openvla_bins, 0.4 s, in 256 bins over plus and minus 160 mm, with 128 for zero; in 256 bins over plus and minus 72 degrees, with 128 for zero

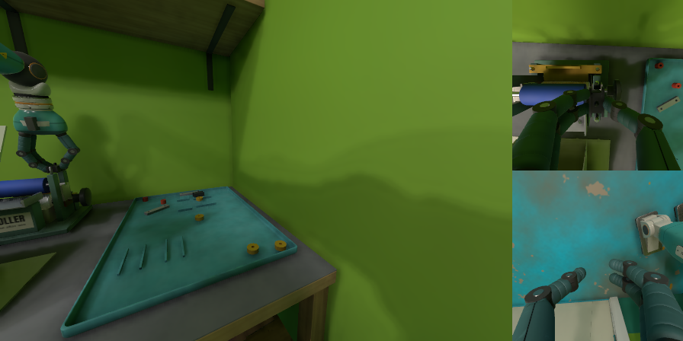R 99 776 -324, 0 98 19, -41 -17 90, 33, tips 0 -26 146, 12 24 147, -12 24 147. L -562 -16 479, -10 93 36, 90 -7 43, 15, tips 0 15 144, 12 -18 146, -12 -17 146. Base. Head 46 11. Camera 1046, 0 -98 -19

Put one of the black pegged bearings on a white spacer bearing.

128 128 128 128 128 128 67 128 128 128 128 128 128 128 128 128 128 133 129 128 128 128 1 128 128 128 128 128 128 128 128 128 128 128 128 128 128
